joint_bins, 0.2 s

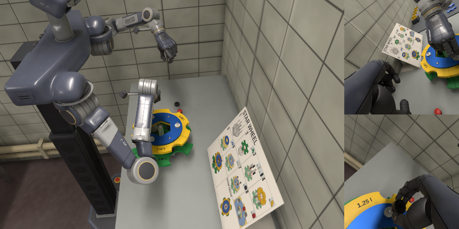R joints 31 48 -78 123 65 -83 -12, 277 27 198, 0 0 -100, -5 100 0, 21, tips 16 29 124, 24 65 125, 7 64 125, -10 43 56, -22 42 50. L joints 90 80 -73 117 117 -70 -37, 372 224 314, 10 -18 -98, -46 86 -21, 22, tips 16 -21 106, 17 -73 108, 6 -44 74, -10 -40 66, -22 -39 60. Torso joints 691. Base. Camera 396 -831 974, -2 72 -69, 100 -4 -7

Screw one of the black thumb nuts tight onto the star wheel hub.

138 121 120 128 124 132 120 18 128 128 128 128 128 128 128 128 128 128 128 128 128 128 128 128 128 128 128 128 128 128 58 128 128 128 128 128 128 128 128 128 128 128 128 128 128 128 128 128 128 128
